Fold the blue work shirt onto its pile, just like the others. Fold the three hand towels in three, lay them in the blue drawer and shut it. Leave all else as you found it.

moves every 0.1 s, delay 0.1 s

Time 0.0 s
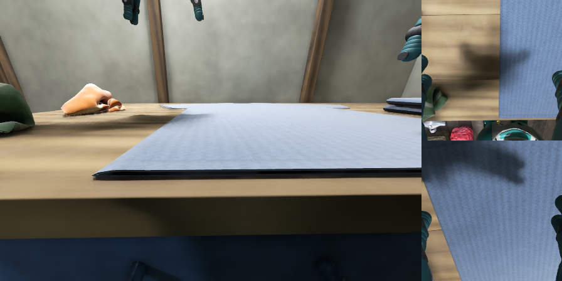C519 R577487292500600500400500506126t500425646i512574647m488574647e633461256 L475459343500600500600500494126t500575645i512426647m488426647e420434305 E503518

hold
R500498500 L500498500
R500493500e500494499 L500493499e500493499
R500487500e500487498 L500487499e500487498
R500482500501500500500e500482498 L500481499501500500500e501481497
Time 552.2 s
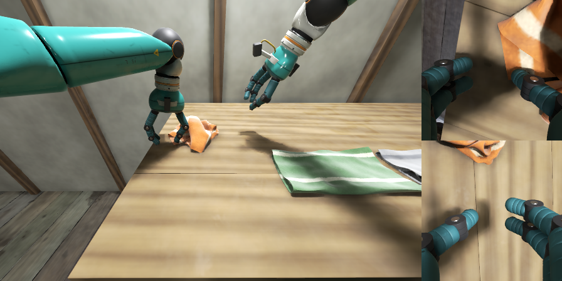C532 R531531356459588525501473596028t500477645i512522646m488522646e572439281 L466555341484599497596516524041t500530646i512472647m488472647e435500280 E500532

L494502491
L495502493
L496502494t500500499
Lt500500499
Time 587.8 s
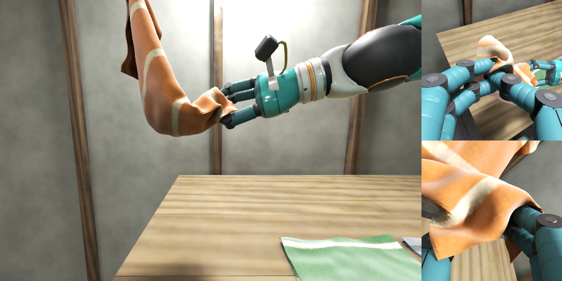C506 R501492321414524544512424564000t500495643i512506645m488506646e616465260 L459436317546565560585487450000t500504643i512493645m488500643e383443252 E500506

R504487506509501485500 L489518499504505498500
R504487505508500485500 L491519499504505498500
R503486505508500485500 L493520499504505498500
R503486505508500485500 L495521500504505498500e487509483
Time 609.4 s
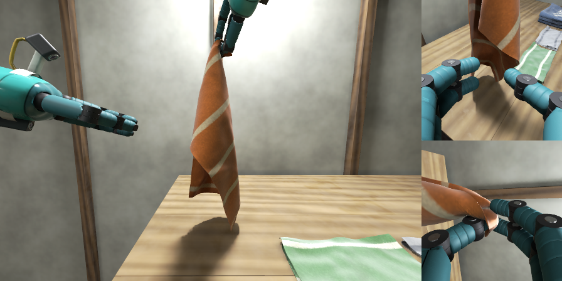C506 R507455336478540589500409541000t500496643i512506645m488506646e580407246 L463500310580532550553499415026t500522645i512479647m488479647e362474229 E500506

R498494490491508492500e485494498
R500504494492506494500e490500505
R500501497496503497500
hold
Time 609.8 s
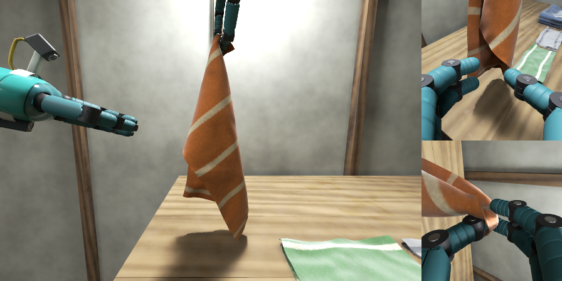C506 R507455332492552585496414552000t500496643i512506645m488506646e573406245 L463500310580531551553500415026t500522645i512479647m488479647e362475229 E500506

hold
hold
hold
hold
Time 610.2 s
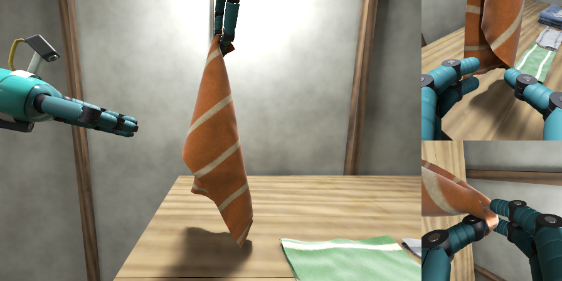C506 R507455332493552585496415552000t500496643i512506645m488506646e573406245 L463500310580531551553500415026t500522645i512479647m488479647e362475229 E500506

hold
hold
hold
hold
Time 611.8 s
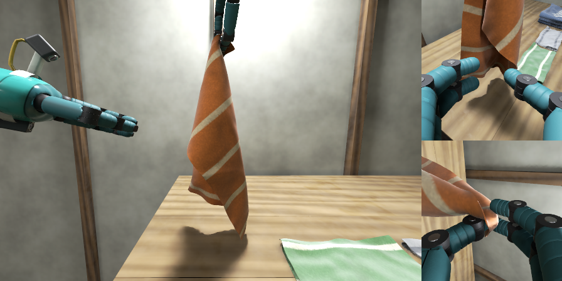C506 R507455332493552585496415552000t500496643i512506645m488506646e573406245 L463500310580531551553500415026t500522645i512479647m488479647e362475229 E500506

hold
hold
hold
hold
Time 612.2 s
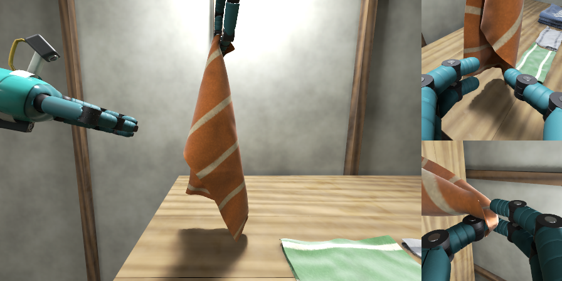C506 R507455332493552585496415552000t500496643i512506645m488506646e573406245 L463500310580531551553500415026t500522645i512479647m488479647e362475229 E500506

hold
hold
hold
hold
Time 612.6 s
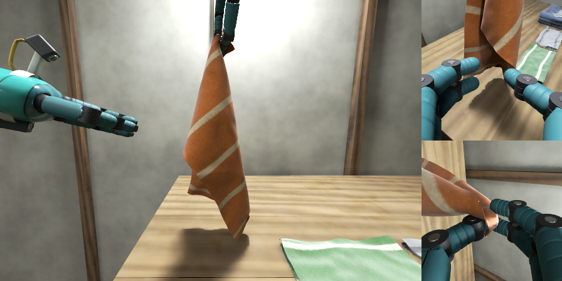C506 R507455332493552585496415552000t500496643i512506645m488506646e573406245 L463500310580531551553500415026t500522645i512479647m488479647e362475229 E500506

hold
hold
hold
hold
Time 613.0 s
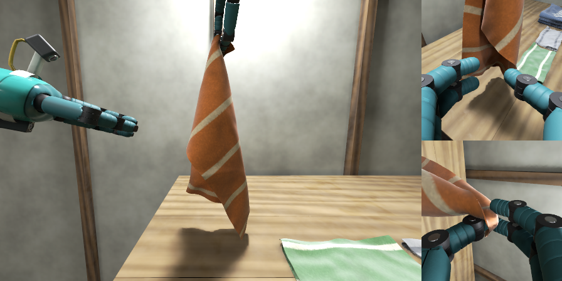C506 R507455332493552585496415552000t500496643i512506645m488506646e573406245 L463500310580531551553500415026t500522645i512479647m488479647e362475229 E500506

hold
hold
hold
hold
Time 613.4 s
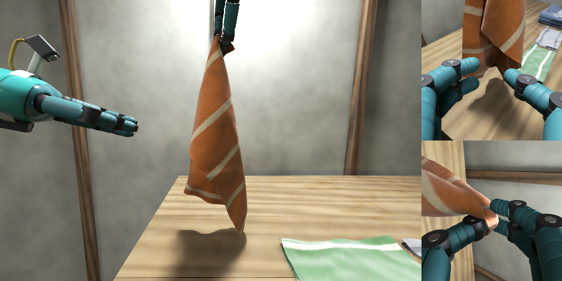C506 R507455332493552585496415552000t500496643i512506645m488506646e573406245 L463500310580531551553500415026t500522645i512479647m488479647e362475229 E500506

hold
hold
hold
hold
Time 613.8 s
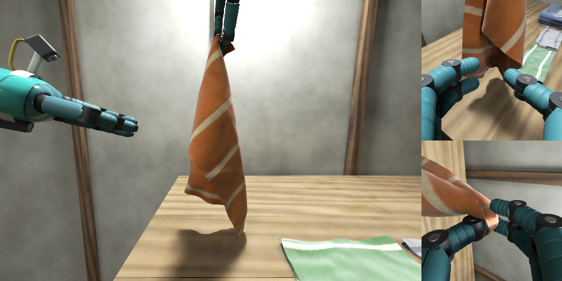C506 R507455332493552585496415552000t500496643i512506645m488506646e573406245 L463500310580531551553500415026t500522645i512479647m488479647e362475229 E500506

hold
hold
hold
hold
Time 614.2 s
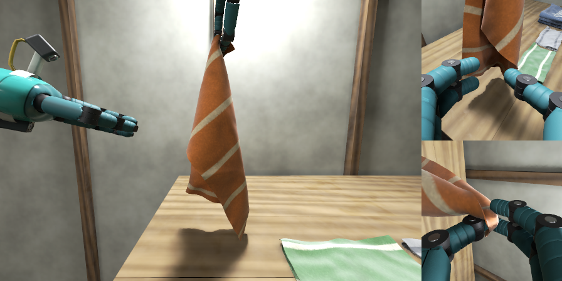C506 R507455332493552585496415552000t500496643i512506645m488506646e573406245 L463500310580531551553500415026t500522645i512479647m488479647e362475229 E500506

hold
hold
hold
hold
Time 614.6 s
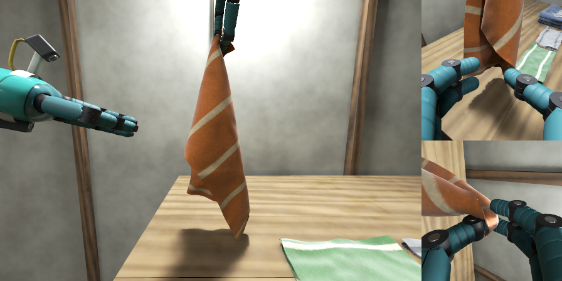C506 R507455332493552585496415552000t500496643i512506645m488506646e573406245 L463500310580531551553500415026t500522645i512479647m488479647e362475229 E500506

hold
hold
hold
hold
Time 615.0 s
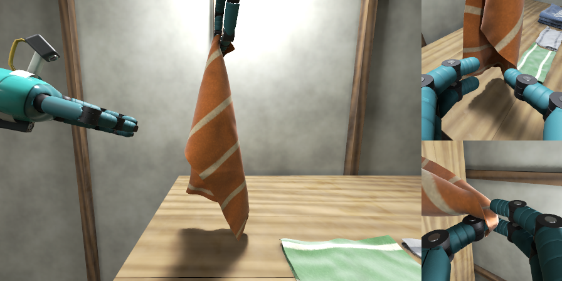C506 R507455332493552585496415552000t500496643i512506645m488506646e573406245 L463500310580531551553500415026t500522645i512479647m488479647e362475229 E500506

hold
hold
hold
hold
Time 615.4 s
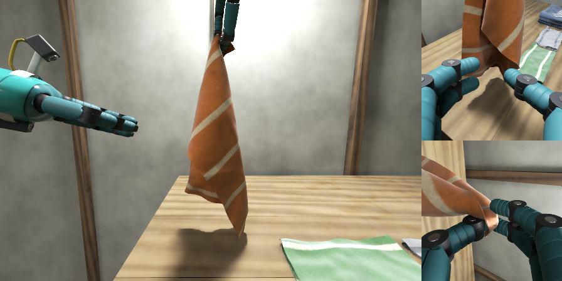C506 R507455332493552585496415552000t500496643i512506645m488506646e573406245 L463500310580531551553500415026t500522645i512479647m488479647e362475229 E500506

hold
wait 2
L500501499
L501508496501500497500
L503516493502501493500
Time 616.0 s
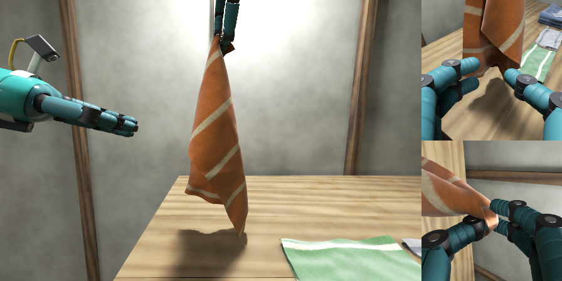C506 R507455332493552585496415552000t500496643i512506645m488506646e573406245 L463500310580531551553500415026t500522645i512479647m488479647e362475229 E500506

L505523491503501489500
L507526491503500487500
L510526491503500486500
R500499500 L512523492503500485500
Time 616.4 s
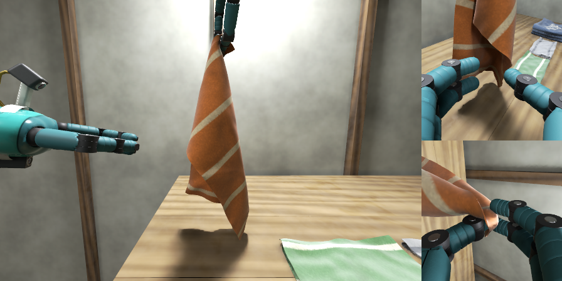C506 R507455332492552585496415552000t500496643i512506645m488506646e573406245 L465509306584517551552495415026t500522645i512479647m488479647e362494225 E500506

L513521494503500485500
L515518496504500486500
L518515498503500487500
L520512500503500487500
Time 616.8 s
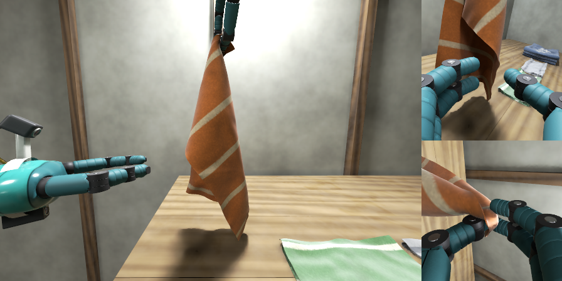C506 R507455332492552585496415552000t500496643i512506645m488506646e573406245 L471518304586496551550488414026t500522645i512479647m488479647e374528216 E500506

L523511502503501487500e551552490
L525509503503501488500e557547491
L522507504502500491500e549534494
L516501504502500493500e536519497
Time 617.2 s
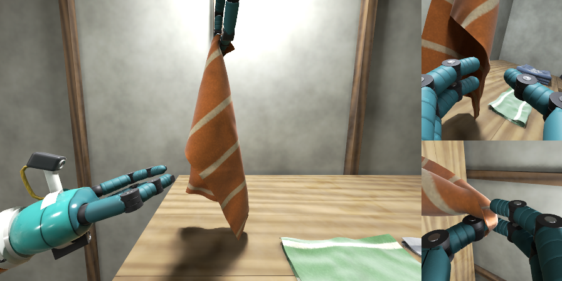C506 R507455333493553585496415553000t500496643i512506645m488506646e573406246 L481522304584477550546482413026t500522645i512479647m488479647e396550211 E500506

L508502502e518508499
hold
L500501500
hold
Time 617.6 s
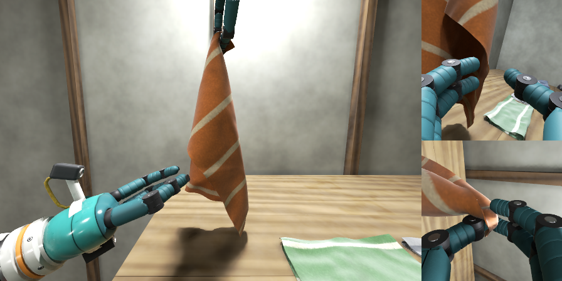C506 R507454332493552585496415552000t500496643i512506645m488506646e573406245 L485522305582471549545481413026t500522645i512479647m488479647e406555210 E500506

hold
hold
hold
hold
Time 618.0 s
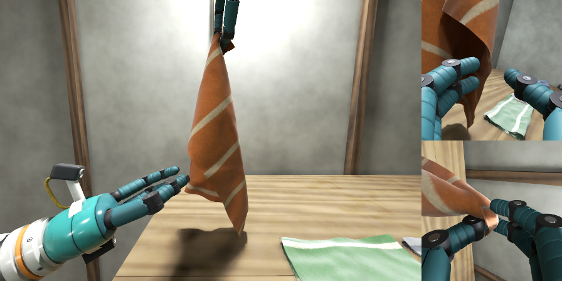C506 R507454332493552585496415552000t500496643i512506645m488506646e573406245 L485522305582471549545480413026t500522645i512479647m488479647e406555210 E500506

hold
hold
hold
hold
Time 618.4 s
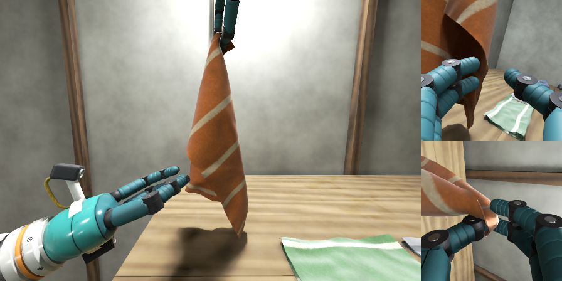C506 R507454332493552585496415552000t500496643i512506645m488506646e573406245 L485522305582471549545480413026t500522645i512479647m488479647e406555210 E500506

hold
hold
hold
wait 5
L508498504e507503505
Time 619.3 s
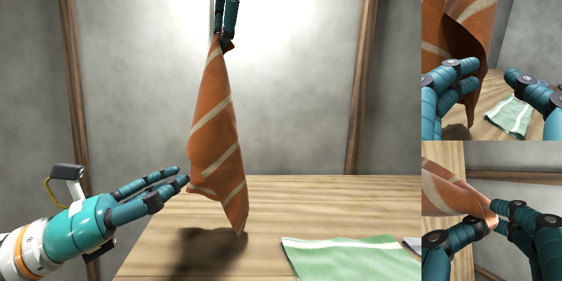C506 R507454332493552585496415552000t500496643i512506645m488506646e573406245 L485522305582471549545480413026t500522645i512479647m488479647e406555210 E500506

L515495508e514505511
L517493510
L517493510
L517494510499499500500
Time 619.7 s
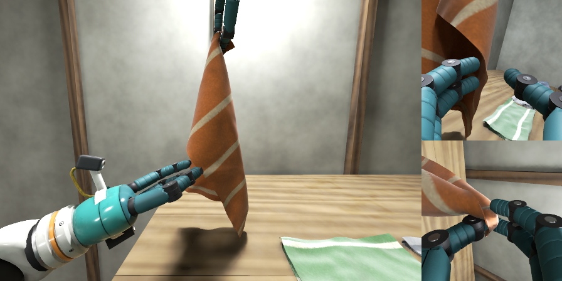C506 R507454332493552585496415552000t500496643i512506645m488506646e573406245 L491520309582471549545481413026t500522645i512479647m488479647e410556215 E500506

L516495510
L509497506500500500500
L503499501
hold
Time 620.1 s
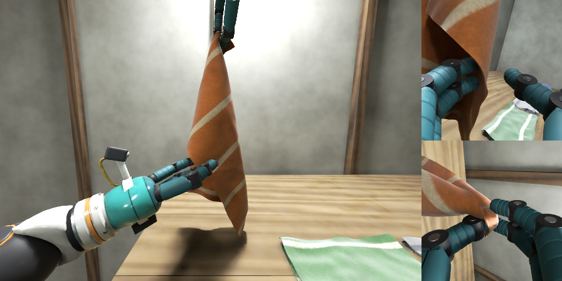C506 R507454332493552585496415552000t500496643i512506645m488506646e573406245 L496518312582471550546480413026t500522645i512479647m488479647e411555221 E500506

hold
Lt500496500i500504500m500504500
Lt500497499i500503499m500502499
Lt500497500i500503500m500503500
Lt500497499i500503499m500503499
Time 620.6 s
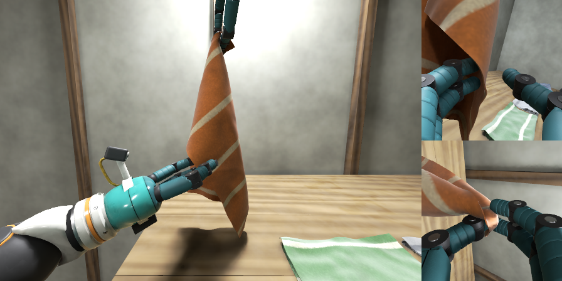C506 R507454332493552585496415552000t500496643i512506645m488506646e573406245 L496518312582471550546480413021t500519645i512482646m488481646e411555221 E500506

Lt500493498i500506499m500506499
Lt500499500i500501500m500501500
Lt500496499i500503499m500502499
Lt500503501i500498501m500498501
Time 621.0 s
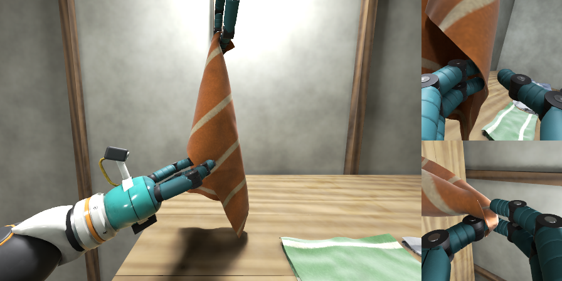C506 R507454332493552585496415552000t500496643i512506645m488506646e573406245 L496518312582471550546480413013t500515644i512485646m488485646e411555221 E500506

Lt500498500i500502500m500502500
Lt500500501i500501501m500501501
Lt500499500i500501500m500501500
Lt500494498i500505499m500504499
Lt500499500i500501500m500501500
Lt500496499i500504499m500504499
Lt500502501i500499500m500499500
Lt500498499i500503499m500502499
Lt500503501i500498501m500498501
Lt500498500i500502500m500502500
Lt500493498i500505499m500505499
Lt500489496i500508497m500508497
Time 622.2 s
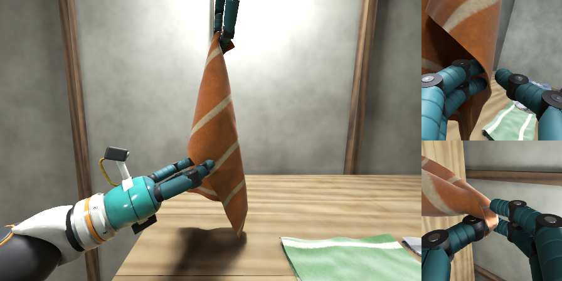C506 R507454332493552585496415552000t500496643i512506645m488506646e573406245 L496518312582471550546480413007t500512644i512489646m488487646e411555221 E500506

Lt500501502i500500501m500500501
Lt500503502i500499501m500498501
Lt500498500i500503500m500502500
Lt500491496i500508497m500507498
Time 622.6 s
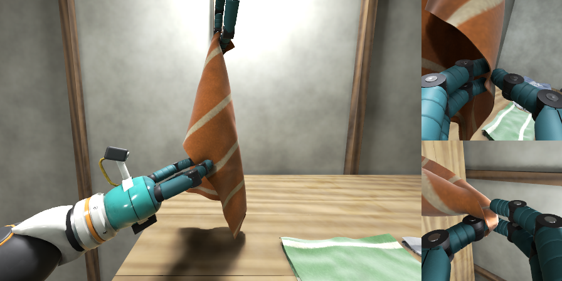C506 R507454332493552585496415552000t500496643i512506645m488506646e573406245 L496518312582471550546480413000t500508644i512492646m488491645e411555221 E500506

Lt500499501i500502501m500502501
Lt500504502i500502501m500501502
Li500497501m500502501
Lm500504500
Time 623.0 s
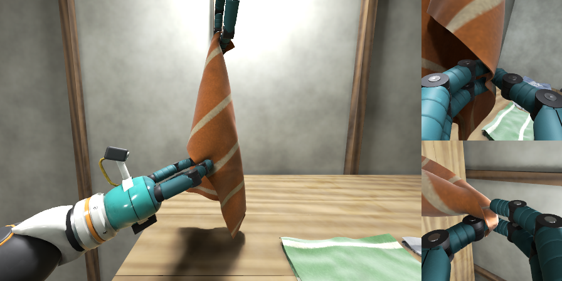C506 R507454332493552585496415552000t500496643i512506645m488506646e573406245 L496518312582471550546480413000t500507645i512494646m488492646e411555221 E500506

Lm500505500
Lm500505500
Lt500499500i500501500m500500499
Lt500494498i500504499m500503498
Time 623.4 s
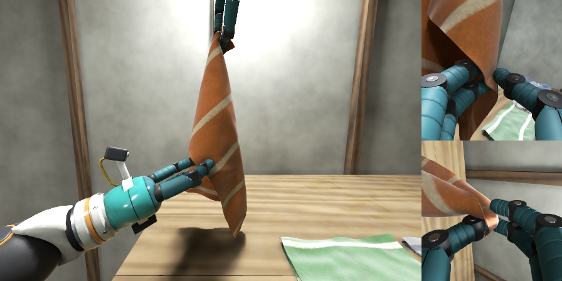C506 R507454332493552585496415552000t500496643i512506645m488506646e573406245 L496518312582471550546480413000t500510646i512491646m488497647e411555221 E500506

Lt500489495i500508497m500506496
Lt500487494i500510496m500510496
hold
hold
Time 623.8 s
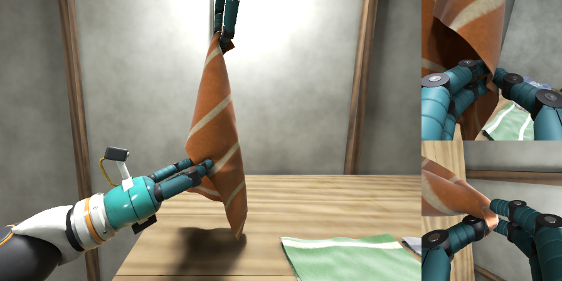C506 R507454332493552585496415552000t500496643i512506645m488506646e573406245 L496518312582471550546480413000t500507645i512495645m488496646e411555221 E500506

R503500495497500499500 L495499500500501503500
R506500490494501499500 L490498499501501507500
R508500486491502499500e510503500 L485497497502502511500
R510501483489503498500e510503501 L482497495502503513500
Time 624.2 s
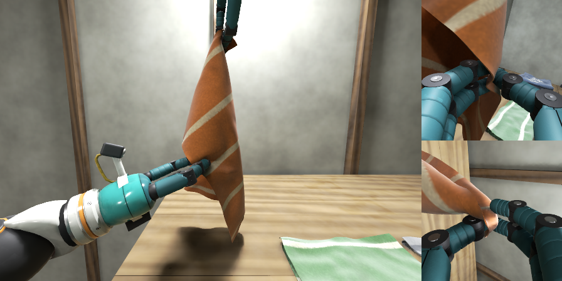C506 R508454330493556583495417556000t500496643i512506645m488506646e575405244 L494518311584475549546483413000t500507645i512497645m488497646e406553223 E500506

R512502482488503497500 L481496495502504514500
R511498481489502497500e508501497 L482492494502504514500
R511506482487502497500e509507506 L483497493501503515500
R511503482487503498500e509506504 L484494495502503515500
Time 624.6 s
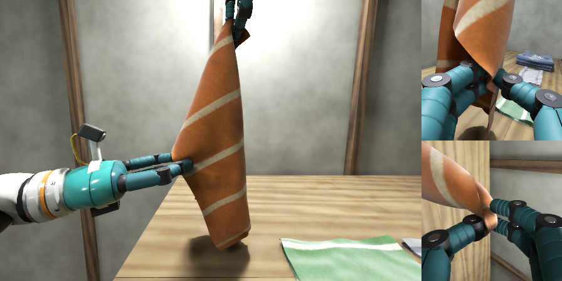C506 R513455322499569572495428569000t500496643i512506645m488506646e579407244 L486517309590492544544495410000t500507645i512497645m488497646e390541227 E500506

R511496482489503498500 L486488494503503514500
R512505483488503497500 L487494492501503514500
R510501482490502498500 L488489492502504514500
R509502483490502498500 L489490492502504515500
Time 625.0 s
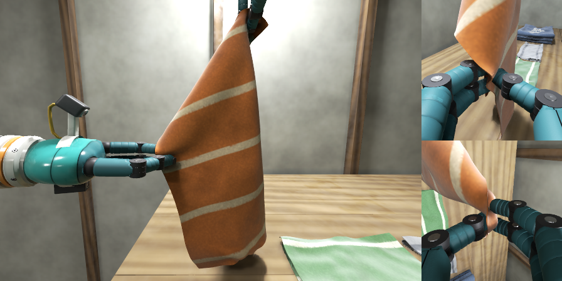C506 R517456315503580560496440580000t500496643i512506645m488506646e582407245 L481514306591508541540505409000t500507645i512497645m488497646e377526230 E500506

R509504484490502498500 L489489492502503515500
R509504483490502498500 L490487492502503514500
R509504483490503498500 L490486491502504514500
R509504484491503498500 L491485490502504515500
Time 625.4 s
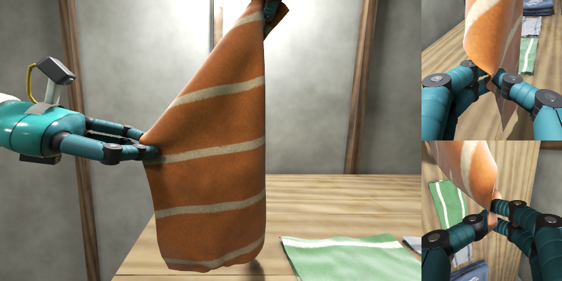C506 R522457306508589546497454589000t500496643i512506645m488506646e583408244 L475508302588530536532518407000t500507645i512497645m488497646e370511233 E500506

R509504485491502498500e501499498 L492484490501503515500t500489495
R508504485490502498500e501499498 L493483490501503514500
R506503488492502498500e500499499 L494486492502503511500
R505504492495501499500 L496491494501502508500
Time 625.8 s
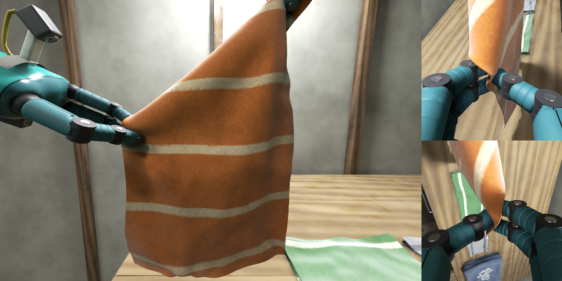C506 R526459298511594532499467595000t500496643i512506645m488506646e584408243 L471502298582548533523526406000t500507645i512497645m488497646e366497236 E500506

R502502496497500499500 L498495497
hold
R499500500500500500500
hold
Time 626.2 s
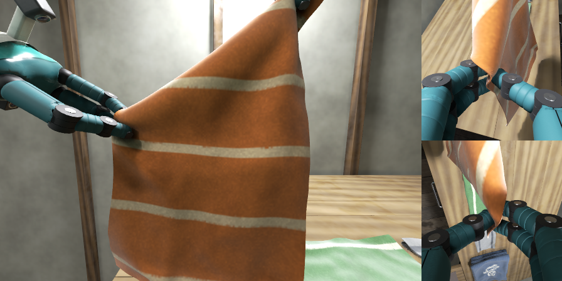C506 R527461296513595527499473596000t500496643i512506645m488506646e584409244 L470501296579553532519529406000t500507645i512497645m488497646e366493237 E500506

hold
hold
B496500500
B484500501
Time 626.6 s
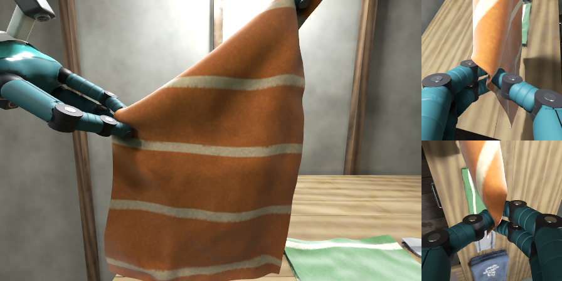C506 R527461296513595528499472596000t500496643i512506645m488506646e584409244 L470500296579553532519529406000t500507645i512497645m488497646e366493237 E500506

B469499501
B456499501
B448499502
B448499502
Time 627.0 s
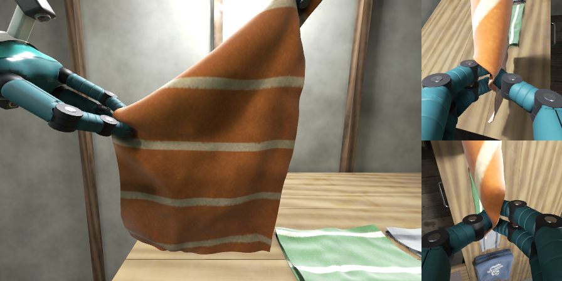C506 R527461296513595527499473596000t500496643i512506645m488506646e584408243 L470500296579553532519528406000t500507645i512497645m488497646e366493236 E500506

B455499501
B468499501
B483499501
hold
